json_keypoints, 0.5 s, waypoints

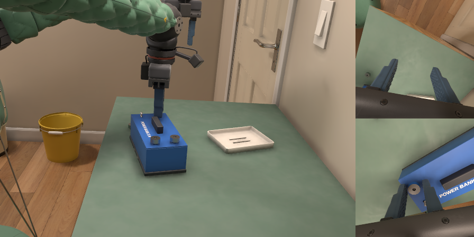R 650 -259 84, 0 0 -100, -11 -99 0, 29. L 716 19 202, -1 0 -100, 98 20 -1, 60. Camera 599 -1126 416, 11 92 -38, 99 -9 7
{"right": {"points": [650.1, -258.7, 204.2, 653.1, -234.8, 84.2, 647.6, -283.4, 84.3]}, "left": {"points": [717.2, 18.4, 322.1, 755.8, 26.6, 201.9, 677.2, 10.8, 202.3]}}

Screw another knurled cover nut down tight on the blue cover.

{"right": {"points": [650.0, -258.7, 203.9, 630.7, -243.8, 83.9, 669.8, -273.1, 83.9]}, "left": {"points": [717.0, 19.3, 322.7, 755.6, 27.3, 202.5, 677.0, 11.5, 202.9]}}
